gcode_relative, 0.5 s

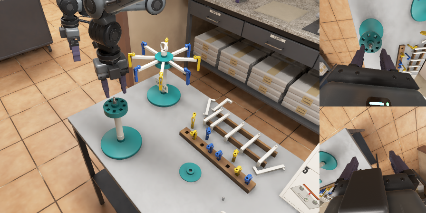R 608 -211 1024, 9 0 -100, 0 -100 0, 94. L 528 171 1070, -1 -1 -100, -100 0 1, 46. Base. Camera 643 820 1594, -28 -68 -68, -92 39 0

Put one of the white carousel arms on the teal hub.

T2 G91 G1 X-114.6 Y11.5 Z19.9 A-0.6 B3.0 C29.5 S26.5
